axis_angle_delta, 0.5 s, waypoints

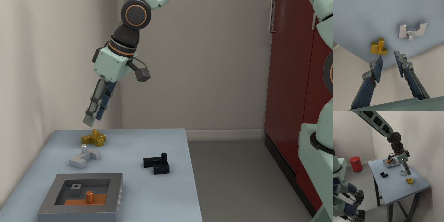R 588 -165 92, 42 -9 -90, 20 98 0, 34. Camera 314 691 408, 10 -94 -33, -99 -11 0

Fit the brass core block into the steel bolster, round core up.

position: 0.7 -2.5 -0.7; rotation: -0.05 -0.08 1.00 3.9
